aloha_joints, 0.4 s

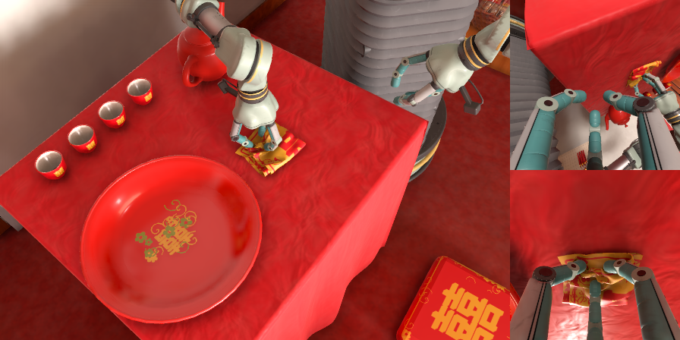R joints 81 67 -85 97 -126 104 75, 472 -428 18, 2 1 -100, -22 98 1, 30, tips 0 -24 146, 20 12 146, -19 12 146. L joints 82 13 -78 87 -97 83 15, 460 -120 104, -24 -58 -78, 87 -49 9, 30, tips 0 23 147, 20 -12 146, -20 -12 147. Torso joints 190. Camera 1092 -439 831, -55 -1 -83, 10 99 -7
[1.427, 0.230, -1.365, 1.516, -1.692, 1.442, 0.256, 0.21, 0.000, 0.023, 0.147, 0.020, -0.012, 0.146, -0.020, -0.012, 0.147, 1.419, 1.172, -1.487, 1.692, -2.202, 1.807, 1.305, 0.21, 0.000, -0.024, 0.146, 0.020, 0.012, 0.146, -0.019, 0.012, 0.146, 0.190]

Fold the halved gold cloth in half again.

[1.427, 0.229, -1.365, 1.515, -1.692, 1.442, 0.255, 0.21, 0.000, 0.023, 0.146, 0.020, -0.012, 0.146, -0.020, -0.012, 0.147, 1.417, 1.163, -1.488, 1.684, -2.202, 1.805, 1.306, 0.37, 0.000, -0.038, 0.147, 0.027, 0.015, 0.147, -0.032, 0.018, 0.146, 0.190]
